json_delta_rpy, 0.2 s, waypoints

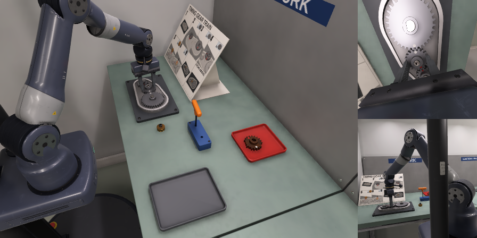R 447 325 47, 0 0 -100, -99 -13 0, 45. Base. Camera 309 -533 664, 22 68 -69, 95 -33 -2

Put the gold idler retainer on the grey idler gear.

{"arm": {"position": {"x": 0.0, "y": -0.5, "z": 0.2}, "rotation": {"roll": 0.3, "pitch": 0.3, "yaw": 0.4}, "grip": 0.42}, "base": {"forward": 0.5, "left": 0.9, "turn_left": 0.0}}
